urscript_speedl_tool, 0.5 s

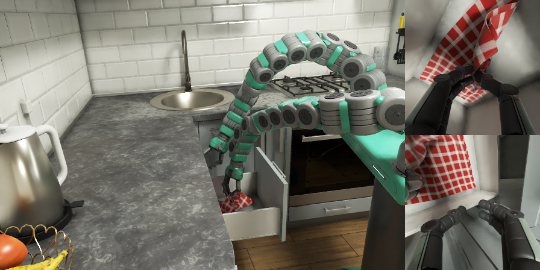R -13 692 1398, -52 85 -6, -85 -52 1, 22, tips 0 -20 146, 12 19 146, -12 19 147. L 84 820 1328, -23 97 -8, 73 12 -67, 0, tips 0 12 145, 12 -4 147, -12 -3 147. Camera 1324, -2 36 93, 100 6 0

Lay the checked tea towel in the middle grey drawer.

speedl(in_tool([0.000, 0.000, 0.000, 0.00, 0.00, 0.00]), a=5) # right
rq_move(210) # right
set_thumb([0.000, 0.000, 0.000]) # right
set_index([0.000, 0.000, 0.000]) # right
set_middle([0.000, 0.000, 0.000]) # right
speedl(in_tool([-0.019, 0.018, 0.067, 0.00, 0.03, 0.00]), a=5) # left
rq_move(255) # left
set_thumb([0.000, 0.000, 0.000]) # left
set_index([0.000, 0.000, 0.000]) # left
set_middle([0.000, 0.000, 0.000]) # left
